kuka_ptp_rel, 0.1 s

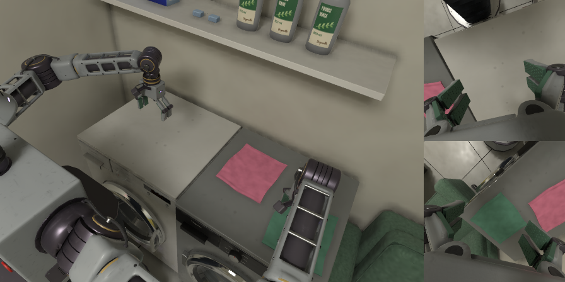R joints 35 109 -31 105 -74 84 -119, 440 -589 1088, 11 2 -99, 83 55 10, 112. L joints 91 28 -79 90 -89 101 -118, 582 62 1074, 0 0 -100, 0 100 0, 112. Torso joints 338. Camera -50 -569 1788, 62 35 -70, 55 -83 7

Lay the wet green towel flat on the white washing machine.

R: PTP_REL {A1 2.35, A2 -0.65, A3 -2.60, A4 -0.43, A5 -0.82, A6 0.12, A7 1.14}
R: GRIP(112.0)
